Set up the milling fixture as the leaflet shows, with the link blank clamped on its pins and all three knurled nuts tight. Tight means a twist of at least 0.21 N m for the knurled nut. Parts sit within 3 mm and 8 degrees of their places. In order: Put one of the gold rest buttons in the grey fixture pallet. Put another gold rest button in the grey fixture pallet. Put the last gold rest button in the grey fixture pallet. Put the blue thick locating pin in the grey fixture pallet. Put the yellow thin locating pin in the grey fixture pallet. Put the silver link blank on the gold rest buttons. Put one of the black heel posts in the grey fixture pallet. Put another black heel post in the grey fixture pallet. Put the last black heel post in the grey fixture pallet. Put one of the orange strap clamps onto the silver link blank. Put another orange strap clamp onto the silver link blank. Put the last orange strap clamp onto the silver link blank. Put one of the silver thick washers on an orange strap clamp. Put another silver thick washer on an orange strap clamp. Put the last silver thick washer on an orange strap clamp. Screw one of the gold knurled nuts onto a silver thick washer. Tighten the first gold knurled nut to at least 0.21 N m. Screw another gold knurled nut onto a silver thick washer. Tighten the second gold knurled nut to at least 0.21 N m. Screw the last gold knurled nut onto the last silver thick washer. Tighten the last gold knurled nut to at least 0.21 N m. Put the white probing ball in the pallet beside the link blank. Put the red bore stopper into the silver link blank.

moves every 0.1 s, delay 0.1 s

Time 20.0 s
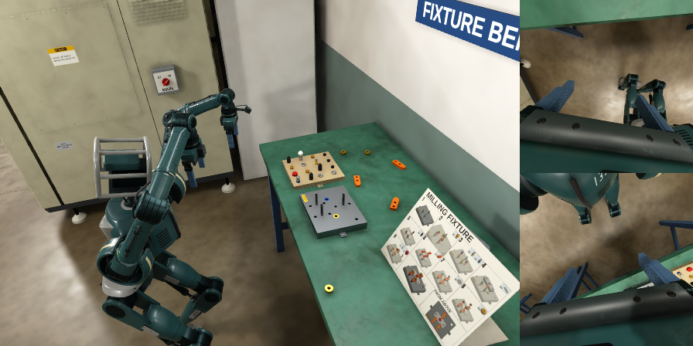C535 R428682517500600500511500599110e407663454 L450707620500600500490500401110e382681633

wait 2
L500501501499499499500
L499502502498499499500
L498504504497498498500
L498505505495497497500
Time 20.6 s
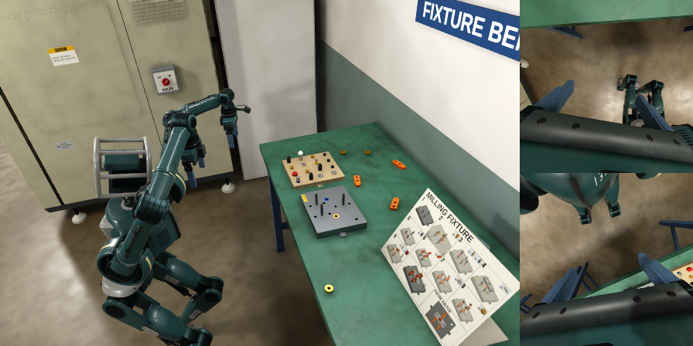C535 R428682517500600500511500599110e407663454 L450708620501600498491499400110e381682634

L499507505494497495500
L499509505493497495500
L500510505491496495500
L501512503490496494500e493525513
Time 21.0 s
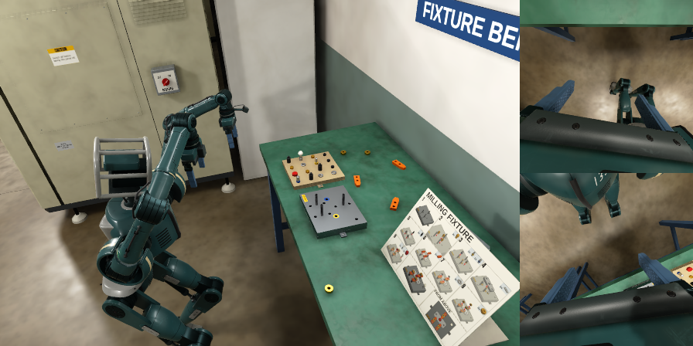C535 R428682517500600500511500599110e407663454 L449711622508599489495490401110e379688639

L503513500489497493500e494529513
L505514496488497493500e497533513
L509514492486498493500
L512513486486499492500
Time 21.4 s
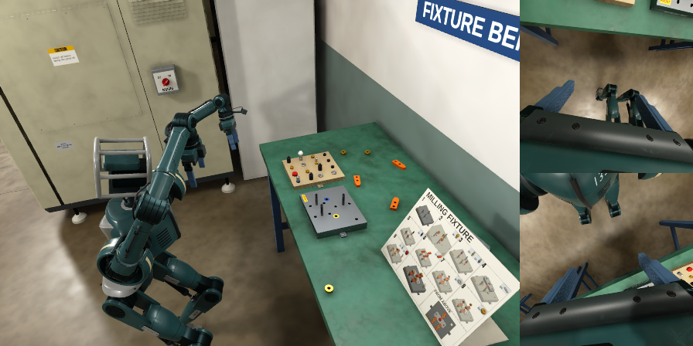C535 R428682517500600500511500599110e407663454 L451716622518595473498473404110e377701644

L515511479485501492500
L518508473485503492500
L520504466485504492500e525539502
Re501500500 L522501457485506492500e533539499
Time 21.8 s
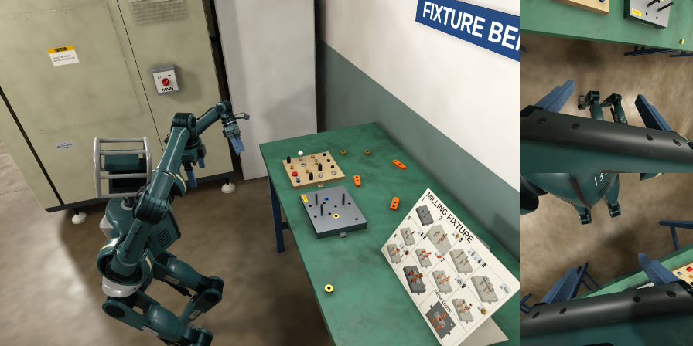C535 R428682517500600500511500599110e407663454 L457720612527584453492453412110e381717648

L523498449486509492500e538535495
L525495440488513491500e545528489
L526496431489516492500e551523483
L525498424492519492500e555514477
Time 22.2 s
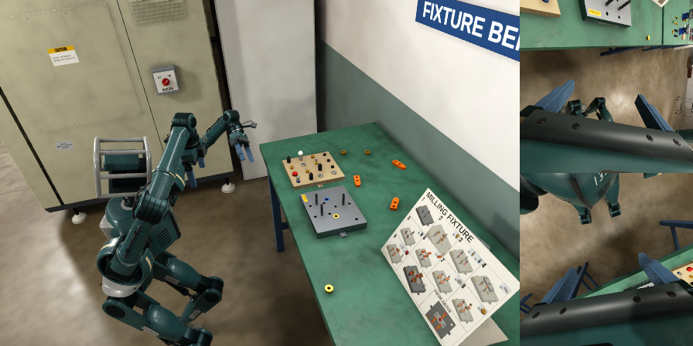C535 R428682517500600500511500599110e407663454 L467719590527570434474440425110e397731645

L522503421495521492500e552507474
L517507420499522491500e548500472
L512510423501521491500e543494471
L506512424503520491500e539489470
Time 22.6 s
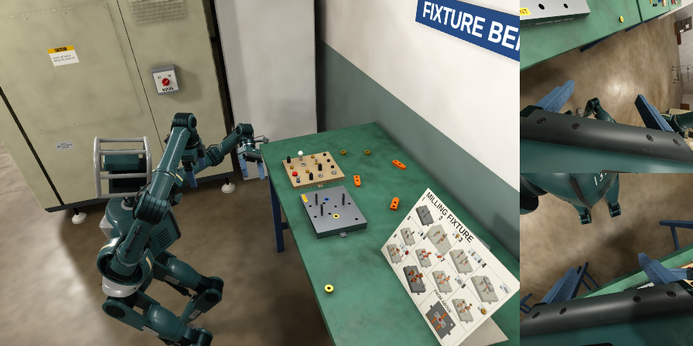C535 R428682517500600500511500599110e407663454 L474721556513564425446441440110e419735634

L501514427505520491500e536486468
Re500499500 L496516429506519490500e533483466
L492517434507518489500e529481467
L489519439508518489500e524477466
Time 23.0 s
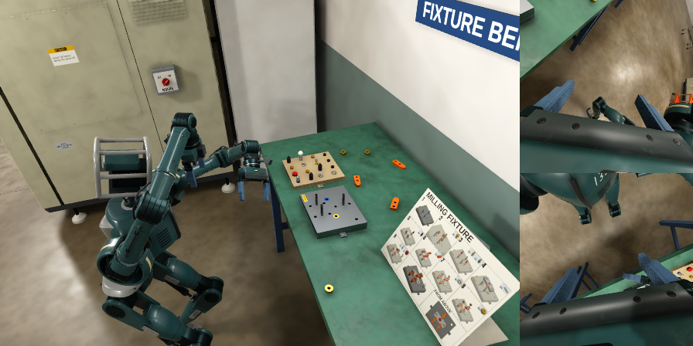C535 R428682517500600500511500599110e407663454 L473727526500569428424453455110e435729620

L488520447509517489500e520477468
L488522454509515489500e516476469
L488522460509514489500e512475471
L489522466510513489500e510475470
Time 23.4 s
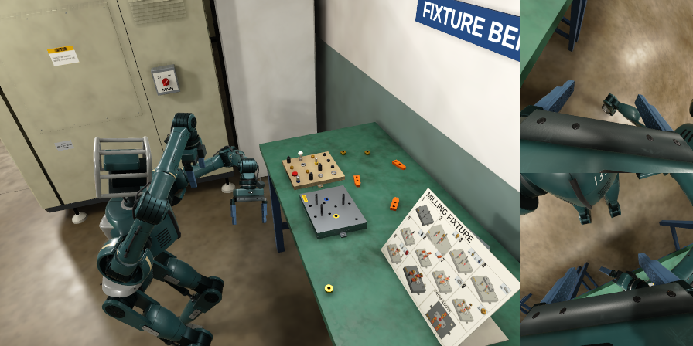C535 R428682517500600500511500599110e407663454 L468735504496578438409472470110e444719606

L490522472510512490500e507477473
L492521477509510491500e505479475
L494518482508509491500e503482479
L495516487507508492500e501484482
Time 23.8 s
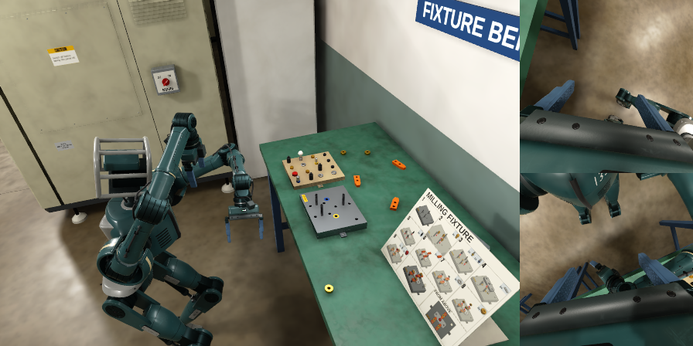C535 R428682517500600500511500599110e407663454 L463744493499586450402489483110e447709594

L496514491506507494500e500486485
L498511494505505495500e500489488
L499507495503503496500e500492491
L499505497502502498500e500496494
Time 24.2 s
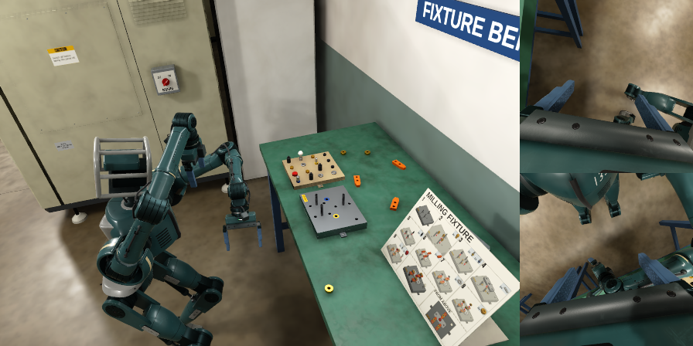C535 R428682517500600500511500599110e407663454 L462749489502590457400499492110e447704587

hold
hold
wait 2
R500497500e499496500 L500497500e500496500
R500491500e499491500 L500492500e500490500
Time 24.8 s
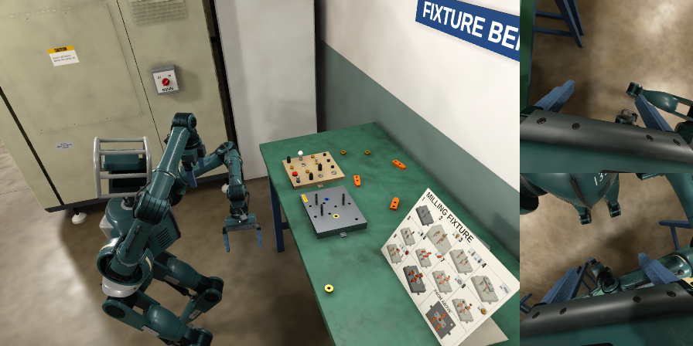C535 R428682517500600500511500599110e407663454 L462750488503591458400500493110e447703586

R500485500e500485500 L500486500e500484500
R500481500e500481500 L500481500e500481500
R500476500e500479501 L500475500e500478500
R500473500e499477503 L500472500e500476499
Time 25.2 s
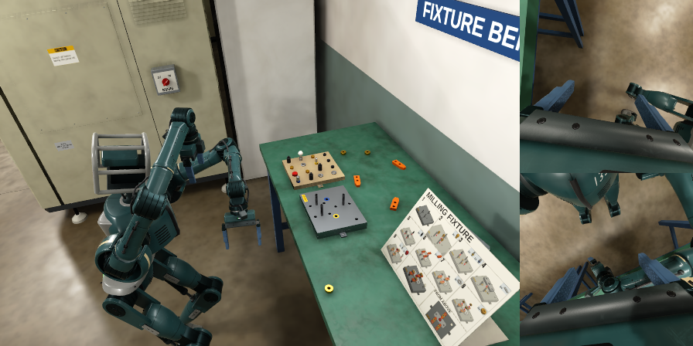C535 R428676517500600500511500599110e406657454 L462745488503591458400500493110e447697586

R500474500e498477502 L499474500e500477499
R500477500e499478501 L499478500e500478499
R500479500e500478500 L500479500e500478500
R500479500e500478500 L500478500e500478500
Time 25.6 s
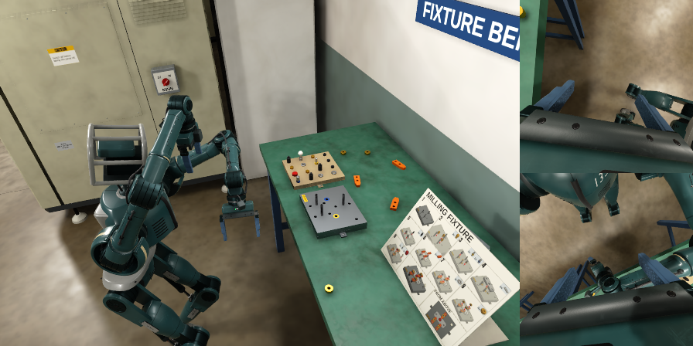C535 R428666517500600500511500599110e406648455 L462734488503591458400500493110e446687586

R500480500e501479500 L500479500e500479500
R500479500e500479500 L500480500e500479500
R500479500e501479500 L500480500e500479500
R500479500e500479500 L500479500e500479500
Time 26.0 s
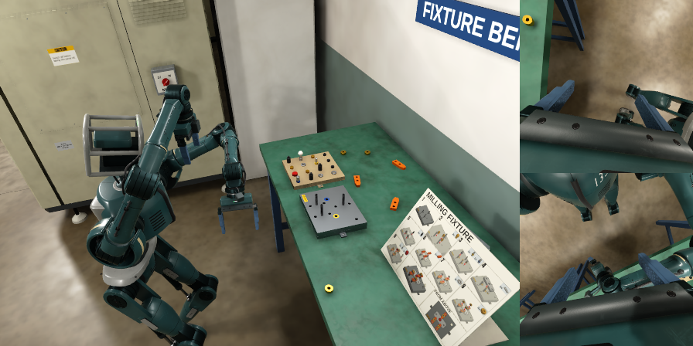C535 R428657517500600500511500599110e406639455 L462725488503591458400500493110e446678586

R500479500e500478500 L500478500e500479500
R500478500e500478500 L500478500e500478500
R500478500e500478500 L500478500e500478500
R500479500e501479500 L500479500e500478500
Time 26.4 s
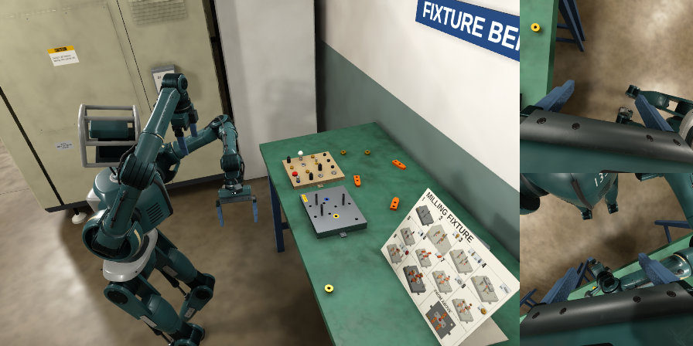C535 R428648517500600500511500599110e406630455 L462716488503591458400500493110e446669586

R500480500e501480500 L500480500e500479500
R500479500e500479500 L500479500e500479500
R500478500e500478500 L500479500e500479500
R500481500e501479499 L500481500e501480500
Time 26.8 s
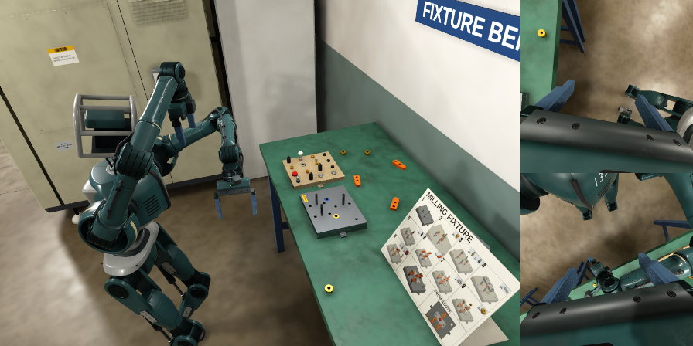C535 R428639517500600500511500599110e406621455 L462707488503591458400500493110e446660586

R500486500e502480497 L500486500e501481500
R500491500e501487497 L500491500e501487500
hold
hold
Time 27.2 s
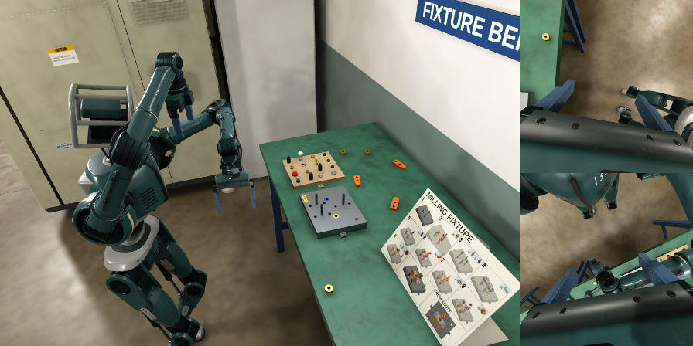C535 R428633517500600500511500599110e407613454 L462701488503591458400500493110e447653586

hold
B503500503
B510499508
B520497516
